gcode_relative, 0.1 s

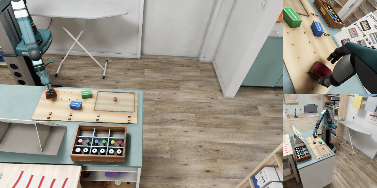R 346 -479 73, 1 -1 -100, 48 -87 1, 55, tips 15 12 125, 21 82 125, 4 82 125. Base. Camera 946 -1447 1133, 1 68 -73, 100 5 6

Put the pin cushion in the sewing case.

G91 G1 X-0.2 Y-0.3 Z-6.1 A0.0 B0.0 C0.0 S55.4
